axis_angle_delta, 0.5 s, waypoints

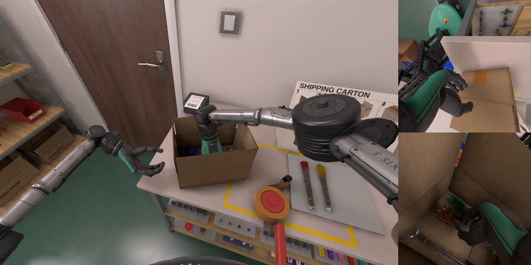R 477 -70 861, 29 -5 -96, -94 -22 -27, 16, tips 14 31 125, 21 62 125, 4 61 125, -13 60 122, -27 59 109. L 443 143 928, 16 -99 -3, 54 6 84, 36, tips 15 -21 124, 21 -72 125, 4 -72 125, -12 -73 122, -28 -74 109. Base. Head 0 45. Camera 91 0 1432, 69 0 -72, 0 -100 0

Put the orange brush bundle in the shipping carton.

right position: -0.2 0.0 -0.8; rotation: 0.46 -0.74 0.49 0.1; gripper: 0.1; thumb: 0.1 1.8 -0.6; index: -0.1 -1.1 -0.4; middle: 0.0 -0.4 -0.2; ring: 0.0 -0.4 -0.1; little: 0.0 0.1 0.0
left position: 0.0 0.0 0.0; gripper: 3.6; thumb: 0.0 0.0 0.0; index: 0.0 0.0 0.0; middle: 0.0 0.0 0.0; ring: 0.0 0.0 0.0; little: 0.0 0.0 0.0
